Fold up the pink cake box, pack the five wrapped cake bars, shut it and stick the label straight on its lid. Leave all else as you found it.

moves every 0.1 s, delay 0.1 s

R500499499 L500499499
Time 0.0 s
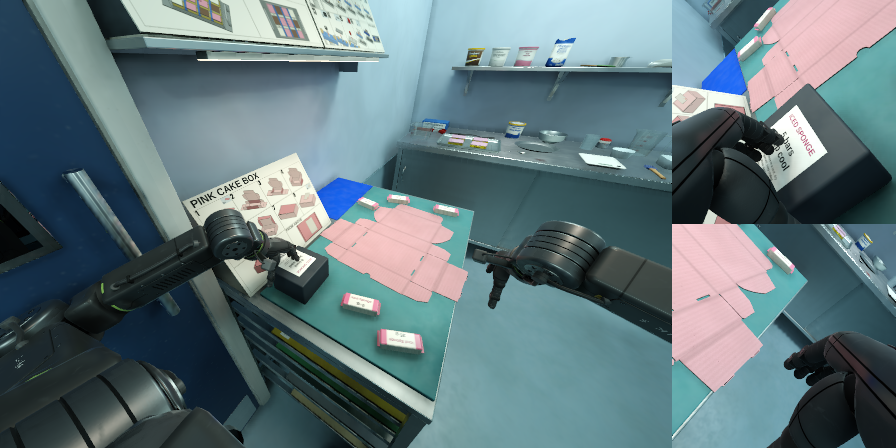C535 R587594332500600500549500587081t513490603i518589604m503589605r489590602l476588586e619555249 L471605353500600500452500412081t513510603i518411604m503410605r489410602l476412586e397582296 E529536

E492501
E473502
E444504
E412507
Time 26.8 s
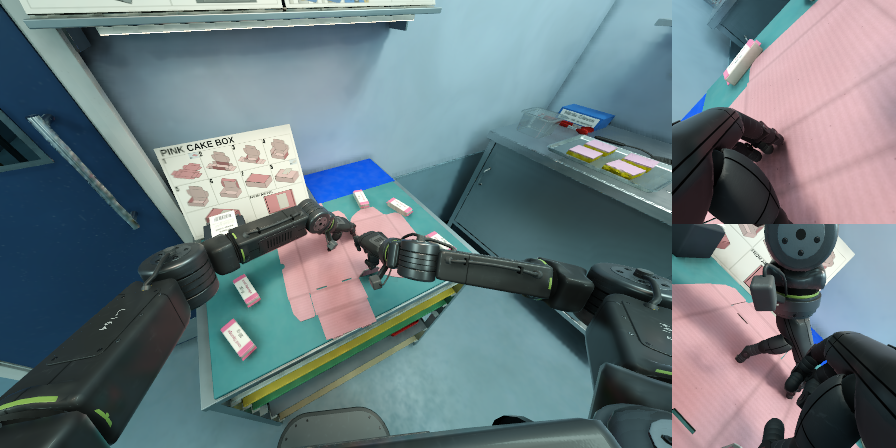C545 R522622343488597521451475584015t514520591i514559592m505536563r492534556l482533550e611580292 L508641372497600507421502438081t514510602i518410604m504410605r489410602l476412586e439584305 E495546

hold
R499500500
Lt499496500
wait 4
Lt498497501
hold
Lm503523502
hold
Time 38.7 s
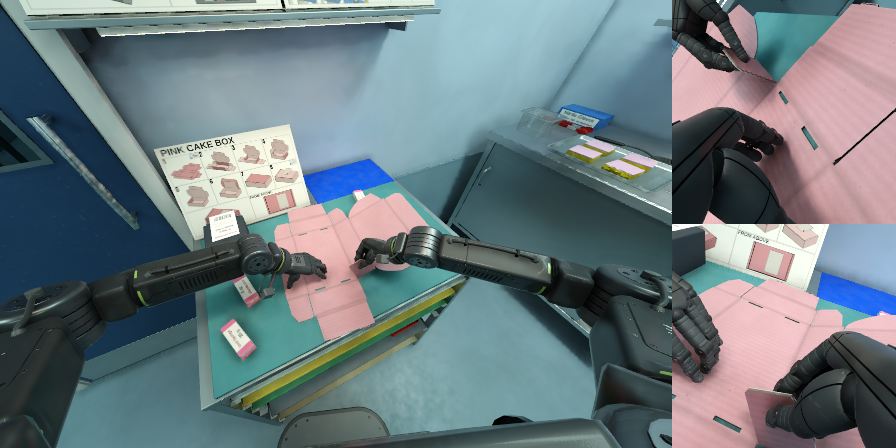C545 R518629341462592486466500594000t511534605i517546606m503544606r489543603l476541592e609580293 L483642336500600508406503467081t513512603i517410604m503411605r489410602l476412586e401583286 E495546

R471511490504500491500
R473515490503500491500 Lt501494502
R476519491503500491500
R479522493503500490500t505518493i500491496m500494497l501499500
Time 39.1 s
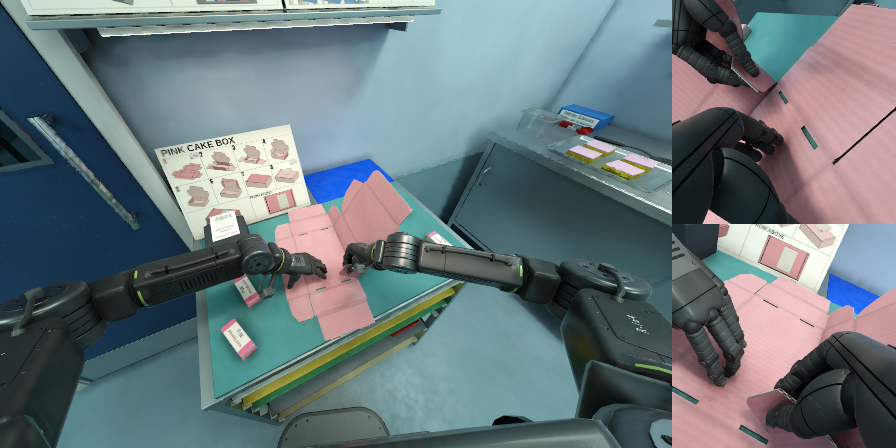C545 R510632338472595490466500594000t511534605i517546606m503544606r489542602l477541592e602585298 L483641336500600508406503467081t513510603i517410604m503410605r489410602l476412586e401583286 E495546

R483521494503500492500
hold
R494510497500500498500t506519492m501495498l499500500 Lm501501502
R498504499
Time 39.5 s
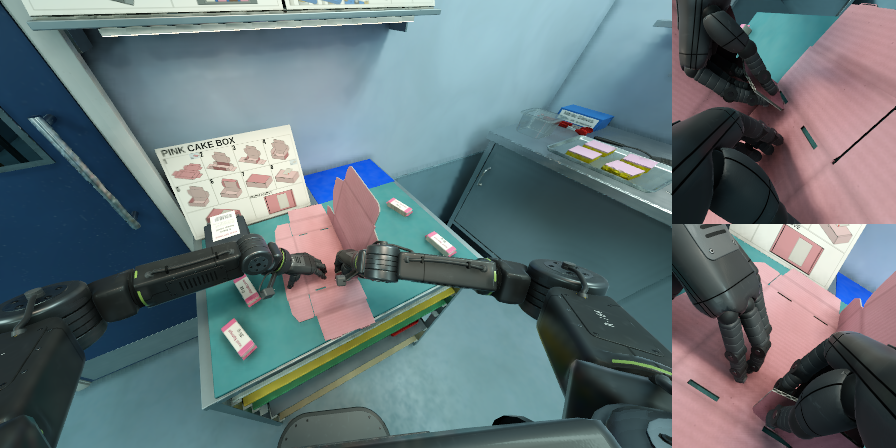C545 R507636337480598494466499594000t510534605i518545605m502543605r489542602l477541592e597588301 L483642336500600508406503467081t512510603i517410604m503410605r489410602l476412586e401583286 E495546

R500501500
hold
Rt507519492i499493497l498500500 Lt502495501
hold
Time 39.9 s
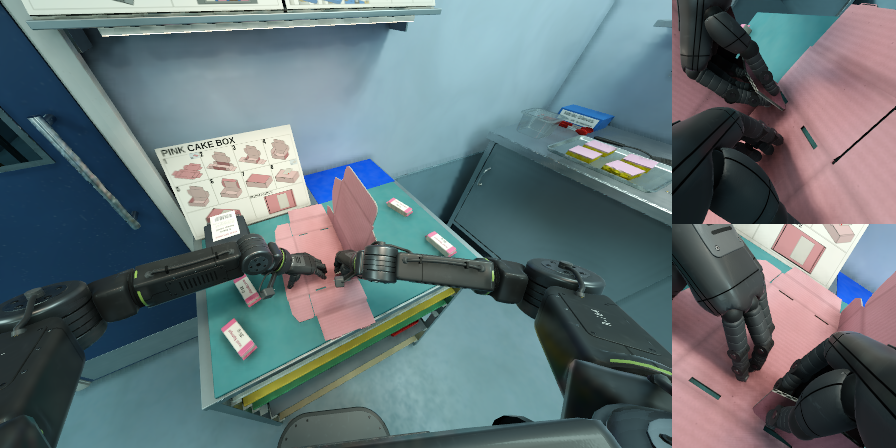C545 R507636337482598494466500594000t511534605i518545605m503544606r489542602l477541592e597588301 L483641336500600508406503467081t512510603i517410604m503410605r489410602l476412586e401583286 E495546

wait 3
Rt508519493l498500500 Lt502494502
Lm501502501
R499502500 Lt502493502
hold
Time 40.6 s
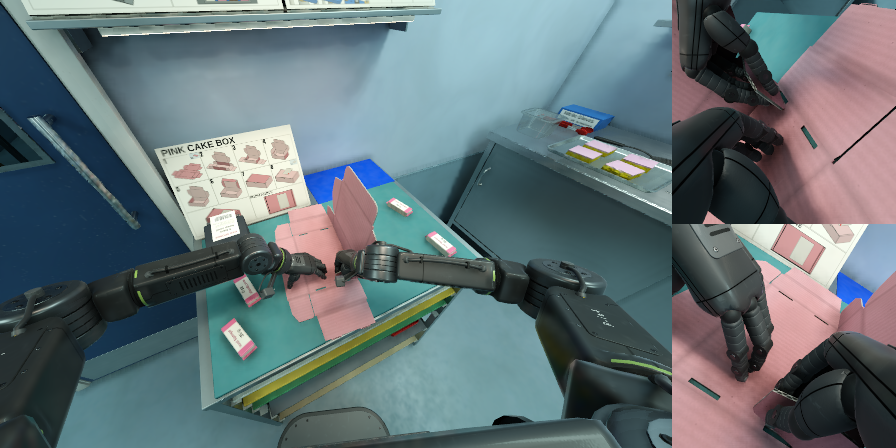C545 R507636337481598493466500594000t511534605i517545605m503544606r489542602l477541592e597588300 L483641336500600508406503467081t513510603i517410604m503410605r489410602l476412586e402583286 E495546

Lt502492502
hold
Lm501502503
Lt502491502
Rt508519492m500495498l497500500
hold
Lt502492502
Lt502493502
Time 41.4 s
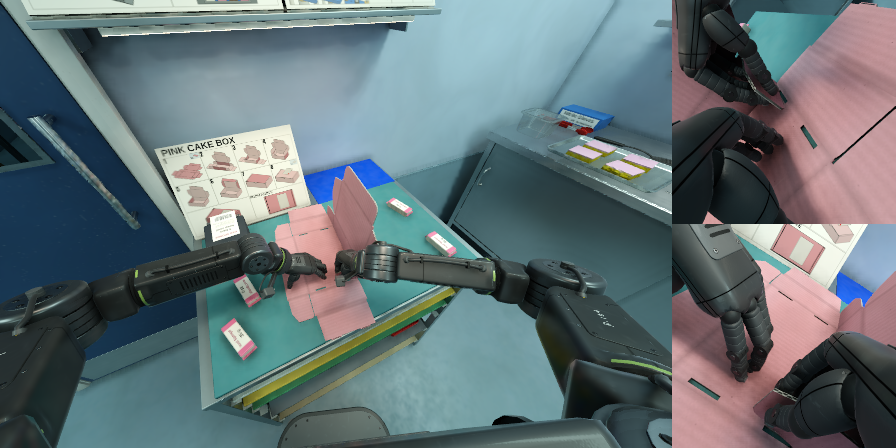C545 R507636337481598493466500594000t512534605i517545605m502544606r489542602l476541592e597588300 L483641336500600508406502467081t513510603i517410604m503410605r489410602l476412586e402583286 E495546

Lt502494501
Lt502495501m502503503
Lt502496500
hold
hold
hold
Lm501504503
Rl496499500
hold
hold
hold
Lm501504502
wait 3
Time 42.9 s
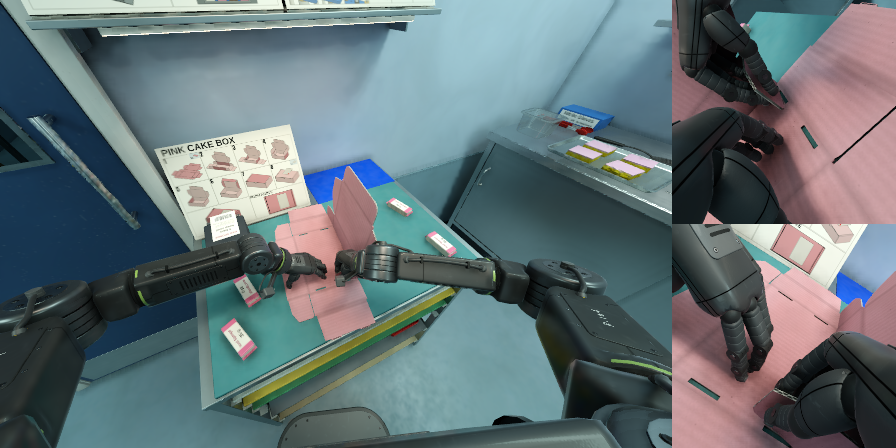C545 R507636337481598493466500594000t512534605i517545605m502544606r489542602l476542592e597588300 L483641336500600508406502467081t513510602i517410604m503410605r489410602l476412586e402583286 E495546

hold
Rt506518493i500494498l497498499
hold
Lt501496501
Lm501505502
Lm501505503
hold
hold
Rl495499500
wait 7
L499509499
Rt507528486i500488495m502493496r501496498l495499499 L496488499
Rt509539475i499481491m502489494r501494497l495498499 L493463499497499504500
Rt509539473i499481490l494498499 L485440499497497503500t500500501
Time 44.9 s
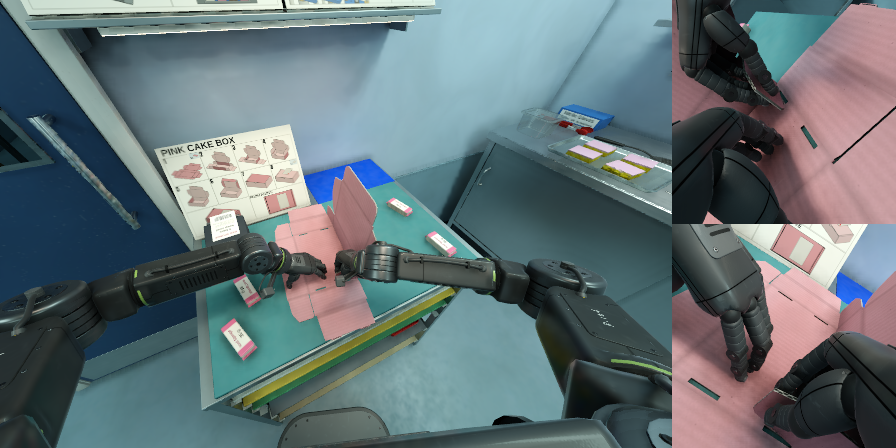C546 R507636337481598493466500594000t513535605i518545605m504544605r489542602l478541591e597587300 L482640335498600507406501467081t513508603i517410604m504411607r489410602l476412586e401581286 E495546

Rt508539473m500489494l492499500 L476426498498496501500t499503500m500499498
L464428496498493500500t499503500m499497498
R501503499499499501500t507538474m499488494r502494497 L453433496498492500500m499496498
R510503504499490500500 L442443496498489500500
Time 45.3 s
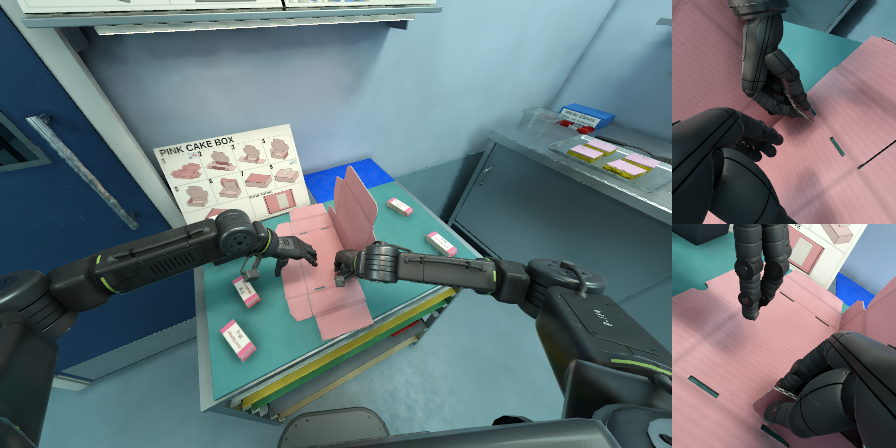C546 R507635336481598494466500594000t513536604i517546605m505544605r489542602l477542592e597587299 L475619335497600505407499462081t513510603i517410604m504412606r489410602l476412586e393571281 E495546

R521503511499480500500 L434451496498488499500
R531503517499472500500i499479490l495497499e525469497 L428460496498487499500
R535503521499468500500 L425466496498486499500
R535503525499467501500 L423470496498485499500
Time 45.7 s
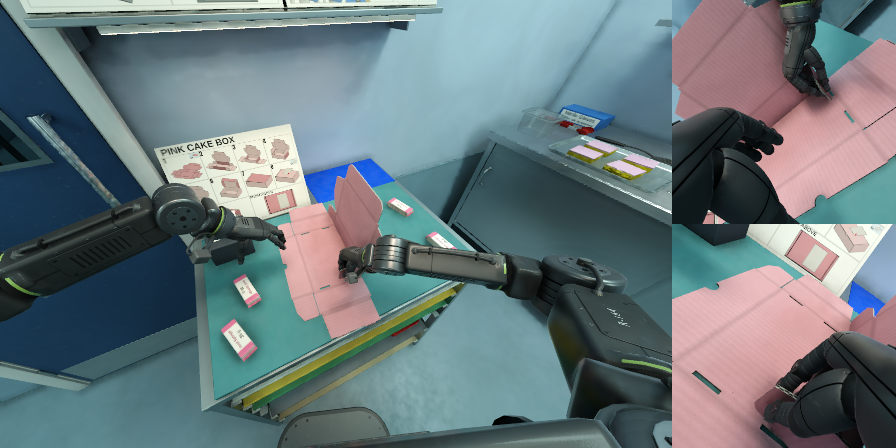C546 R513636340484598489447501585000t515536604i517547606m501543605r490540601l475543592e604580299 L454604334498600503413499450081t513510603i517410604m503410605r489410602l476412586e383563267 E495546

R533502528500468501500t505537475i498478488m503490494r500497498l497497499 L422472496498485499500
R530502530500468501500 L420473496498485499500
R528502531500468501500t503537475m502491495r500499500l498497499 L422474495498486499500
R525502532500467501500 L433478495498487500500
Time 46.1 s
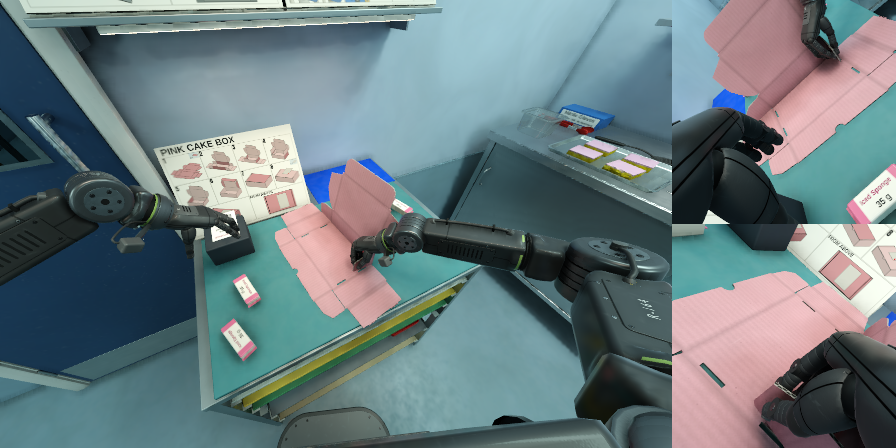C546 R521636347488598484423501564000t517536604i518547606m503542605r490538600l475542591e605574300 L433596333499600501421500439081t513510603i517410604m503410605r489410602l476412586e378559256 E495546

R522502531500467501500 L447482496499490500500
R516502526500470502500t501536475l499497499 L467488498499494500500
R512502520500476501500t500536476r501498499
R507502512500485501500t499536475l502499500 L494497499
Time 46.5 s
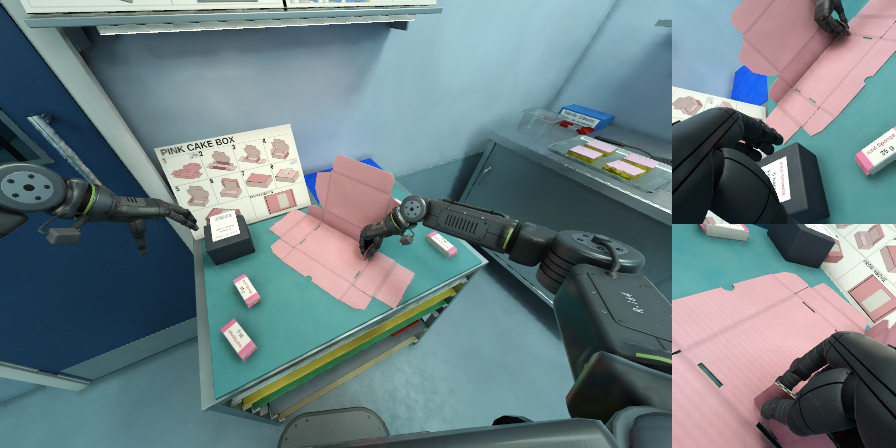C546 R529635357494598480405501530000t517537604i519547606m502541604r490538601l476541591e598575305 L414590332500600499429499430081t513510603i517410604m503410605r489410602l476412586e376555247 E495546

hold
hold
R502503500
Rt498536476i497476488m503491495
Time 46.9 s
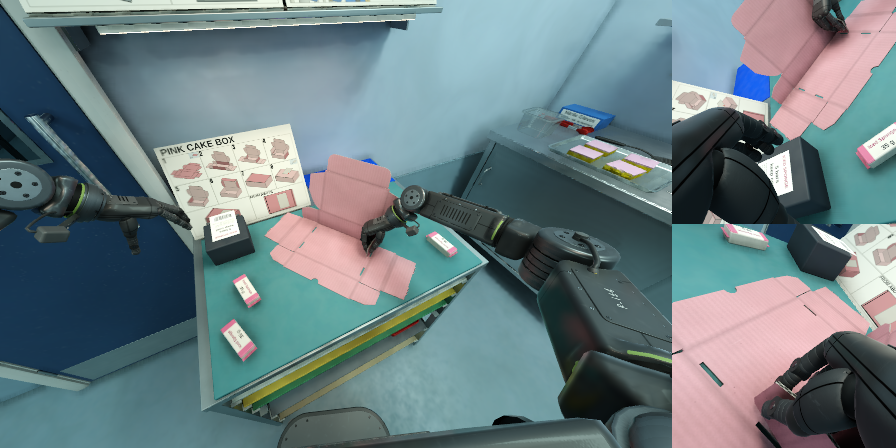C546 R530635359495598479402500522000t517537604i518548606m502541605r491537600l477540591e596576306 L413590331500600499429499429081t513510603i517410604m503410605r489410602l476412586e376555246 E495546

hold
hold
hold
Rt497535476i497476487m503490494 L502500501
